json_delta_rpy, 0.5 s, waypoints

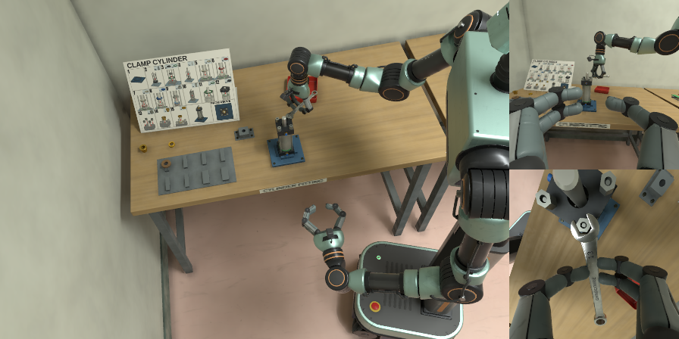R 558 -325 1022, 2 3 -100, 82 -57 0, 9, tips 0 -14 129, 12 11 131, -12 12 130. L 422 94 1080, 37 -92 11, -93 -37 0, 29, tips 0 24 129, 12 -23 131, -12 -23 131. Base. Camera 371 761 2317, 19 -52 -84, -97 -21 -9

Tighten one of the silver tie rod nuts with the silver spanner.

{"right": {"position": {"x": 3.0, "y": -1.7, "z": 1.0}, "rotation": {"roll": 0.0, "pitch": -0.4, "yaw": 4.9}, "grip": 0.00, "thumb": {"thumb_x": 0.0, "thumb_y": 9.3, "thumb_z": -5.8}, "index": {"index_x": 0.0, "index_y": -7.4, "index_z": -3.2}, "middle": {"middle_x": 0.0, "middle_y": -9.4, "middle_z": -5.5}}, "left": {"position": {"x": -0.3, "y": -0.1, "z": 0.1}, "rotation": {"roll": 0.0, "pitch": -0.1, "yaw": 0.0}, "thumb": {"thumb_x": 0.0, "thumb_y": 0.1, "thumb_z": 0.0}, "index": {"index_x": 0.0, "index_y": 0.6, "index_z": 0.2}, "middle": {"middle_x": 0.0, "middle_y": 0.1, "middle_z": -0.4}}, "base": {"forward": 0.1, "left": 0.0, "turn_left": 0.0}}
